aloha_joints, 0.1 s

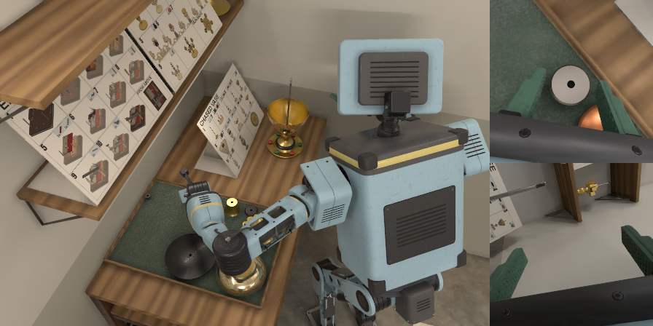R joints 62 26 -33 138 18 -34 -60, 476 -34 342, 62 70 34, -23 -25 94, 110. L joints 119 116 -105 115 80 -37 6, 382 601 56, 63 4 -77, 6 -100 0, 58. Torso joints 369. Base. Camera -591 700 1274, 64 -21 -74, -32 -95 -1
[2.081, 2.018, -1.827, 2.009, 1.397, -0.645, 0.102, 0.52, 1.087, 0.449, -0.571, 2.408, 0.306, -0.589, -1.043, 1.00, 0.369, 0.000, 0.000, 0.000]

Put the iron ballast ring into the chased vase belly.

[2.077, 2.006, -1.838, 2.001, 1.388, -0.632, 0.110, 0.53, 1.087, 0.449, -0.571, 2.408, 0.306, -0.590, -1.043, 1.00, 0.369, 0.000, 0.000, 0.000]
